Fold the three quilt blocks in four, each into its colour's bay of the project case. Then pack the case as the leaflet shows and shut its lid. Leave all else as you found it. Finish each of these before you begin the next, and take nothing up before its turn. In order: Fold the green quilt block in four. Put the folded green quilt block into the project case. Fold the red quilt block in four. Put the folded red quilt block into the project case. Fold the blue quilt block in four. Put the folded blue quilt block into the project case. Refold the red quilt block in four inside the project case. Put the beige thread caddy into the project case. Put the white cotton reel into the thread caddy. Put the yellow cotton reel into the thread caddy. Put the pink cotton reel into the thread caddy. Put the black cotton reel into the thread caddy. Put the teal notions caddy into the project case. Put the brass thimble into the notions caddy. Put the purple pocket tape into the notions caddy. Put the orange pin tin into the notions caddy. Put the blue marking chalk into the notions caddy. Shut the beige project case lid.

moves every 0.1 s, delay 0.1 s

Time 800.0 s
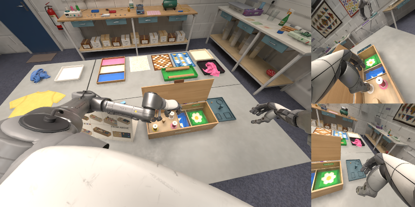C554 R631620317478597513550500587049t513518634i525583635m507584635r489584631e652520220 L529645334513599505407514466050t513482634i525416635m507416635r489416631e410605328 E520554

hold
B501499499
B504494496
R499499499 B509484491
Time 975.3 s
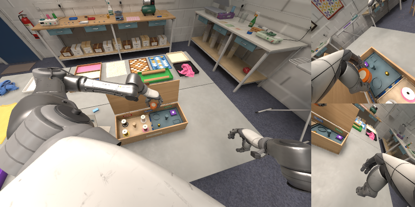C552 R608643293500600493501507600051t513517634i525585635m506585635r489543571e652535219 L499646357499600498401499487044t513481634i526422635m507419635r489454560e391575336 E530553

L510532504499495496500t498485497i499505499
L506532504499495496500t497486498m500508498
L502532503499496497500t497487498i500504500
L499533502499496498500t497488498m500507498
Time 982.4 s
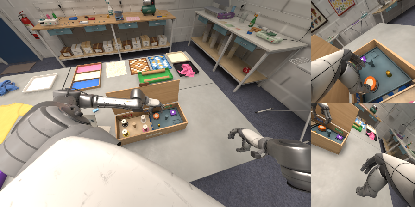C552 R608643293500600493501507600051t513517634i525585635m506585635r489543571e652535219 L503669359509599494404507473057t513486634i525413635m507413635r489457571e395596328 E530553

hold
hold
hold
L499487498501501501500t501497500i500503500m500504500
L499474496501503502500t501495500i500505500m500505500
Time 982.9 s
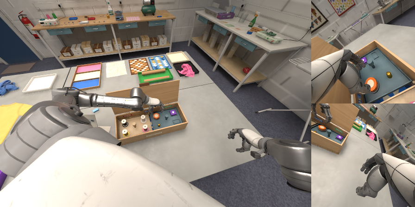C552 R608643293500600493501508600051t513517634i525585635m506585635r489543571e652535219 L503668359509599494404507473057t513486634i525413635m507413635r489457571e395594329 E530553

L497462495502504503500m500505500
L494456495502505504500t501496500i500505500m500504500
L492455496502506505500t500497499i500501500
L490457496502506505500t501487498i500506499m500506498r500500498
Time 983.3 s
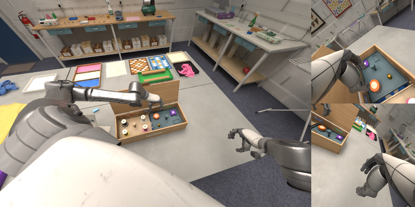C552 R608643293500600492501508600051t513517634i525585635m506585635r489543571e652535219 L502653358505600496402504478046t513481634i525419635m507419635r489457571e392584333 E530553

L488460496502506505500t500499500i500501500m500501500r501500500
L486462497501506505500t500494499i500504499m500503499r500500499
L484462499500503504500t499505501i500498501m500498501r500500501
L481462502
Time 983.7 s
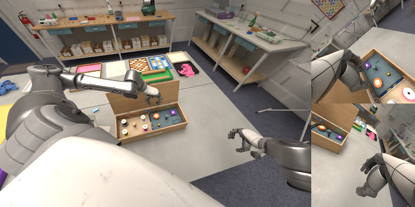C552 R608643293500600492501508600051t513517634i525585635m506585635r489543571e652535219 L497636357497600500401497487036t514475634i525422635m507422635r489457570e389567336 E530553

L476462506500499502500
L471463509499499503500m500499500
L468464512
L466467514499499502500
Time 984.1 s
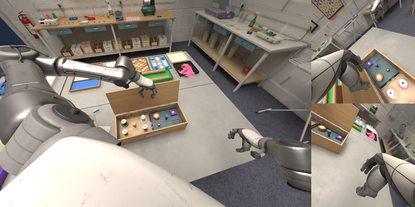C552 R608643293499600492501508600051t513517634i525585635m506585635r489543571e652535219 L487621360494600500401494487041t514478634i525420636m507421635r489457571e383548333 E530553

L463472516
L463478516500498502500
L462486515500496503500
L462493515500494503500
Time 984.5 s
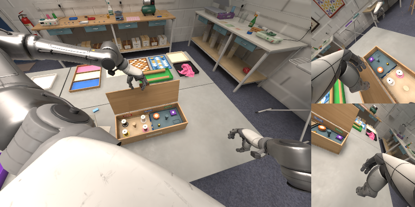C552 R608643293500600493501507600051t513517634i525585635m506585635r489543571e652535219 L472609366492600499401492485042t514478634i525420636m507420635r489457571e378528324 E530553

L461497516501490503500
L460499517502487504500
L458500518502486504500
L457500518503486504500
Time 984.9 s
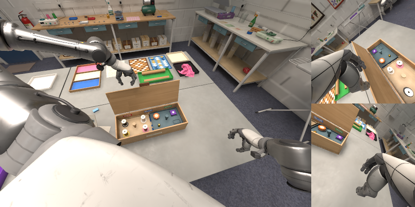C552 R608643293500600493501508600051t513517634i525585635m506585635r489543571e652535219 L455607374488599499405488472042t514478634i525420636m507420635r489457571e377517316 E530553

L457500519503486504500
L457500518503486504500
L458500516503486503500
L461501513503487503500
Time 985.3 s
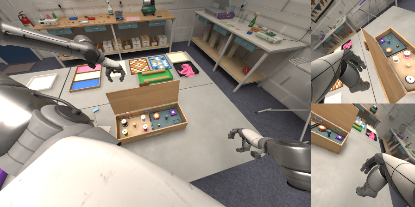C552 R608643293500600493501507600051t513517634i525585635m506585635r489543571e652535219 L436608382483599499414485452042t514478634i525420636m507420635r489457571e377510311 E530553

L476500507502492503500
L492499502
hold
L501499498500500500500
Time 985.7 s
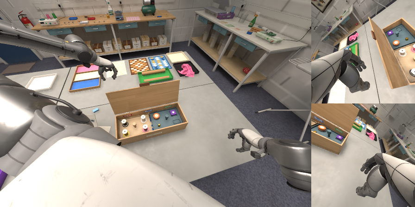C552 R608643293500600493501508600051t513517634i525585635m506585635r489543571e653535219 L426608386480598499421483441042t514478634i525420636m507420635r489457571e378507309 E530553

hold
hold
hold
L500499499
L492499501501497501500
